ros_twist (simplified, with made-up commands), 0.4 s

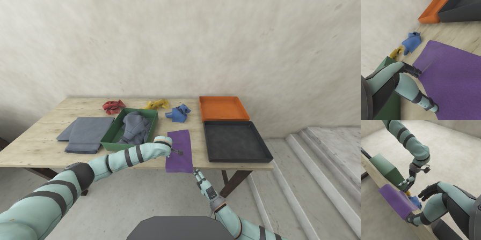R 328 -78 829, 69 37 -62, 55 29 79, 48, tips 13 9 105, 18 70 105, 3 70 105. L 489 62 832, 1 0 -100, -100 0 -1, 79, tips 13 7 104, 18 -85 106, 3 -85 105. Base. Head 0 40. Camera 115 0 1428, 71 0 -70, 0 -100 0

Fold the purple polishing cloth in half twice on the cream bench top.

right_twist: {linear: {x: 0.000, y: 0.000, z: 0.000}, angular: {x: 0.00, y: 0.00, z: 0.00}}
right_gripper: {position: 0.049}
right_thumb: {thumb_x: 0.000, thumb_y: 0.000, thumb_z: 0.000}
right_index: {index_x: 0.000, index_y: 0.000, index_z: 0.000}
right_middle: {middle_x: 0.000, middle_y: 0.000, middle_z: 0.000}
left_twist: {linear: {x: 0.001, y: -0.002, z: -0.041}, angular: {x: 0.00, y: 0.00, z: 0.00}}
left_gripper: {position: 0.079}
left_thumb: {thumb_x: 0.000, thumb_y: 0.000, thumb_z: 0.000}
left_index: {index_x: 0.000, index_y: 0.000, index_z: 0.000}
left_middle: {middle_x: 0.000, middle_y: 0.000, middle_z: 0.000}
cmd_vel: {linear: {x: 0.000, y: 0.000}, angular: {z: 0.000}}
head: {pan: 0.00, tilt: 0.00}
